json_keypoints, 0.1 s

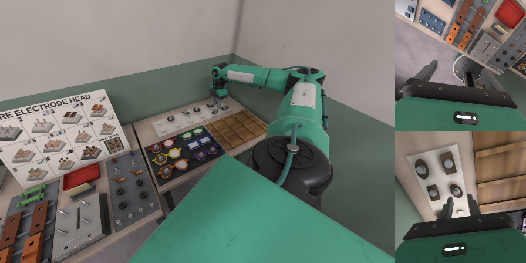R 492 -692 69, -1 0 -100, -93 36 1, 36. L 478 248 291, 0 0 -100, 0 -100 0, 110. Base. Head -49 45. Camera 107 -63 585, 45 -53 -71, -76 -65 0
{"right": {"points": [493.2, -692.7, 189.4, 518.2, -702.2, 69.2, 466.1, -682.2, 69.7]}, "left": {"points": [478.3, 247.6, 410.9, 478.0, 182.7, 290.9, 478.0, 312.7, 291.0]}, "base": [0.0, 0.0, 0.000], "head": [-0.862, 0.793]}

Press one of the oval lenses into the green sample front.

{"right": {"points": [501.3, -704.4, 177.7, 527.0, -714.8, 57.7, 474.8, -695.2, 57.8]}, "left": {"points": [478.3, 248.2, 410.9, 478.2, 183.1, 291.0, 478.1, 313.1, 290.9]}, "base": [0.1, -0.1, 0.000]}
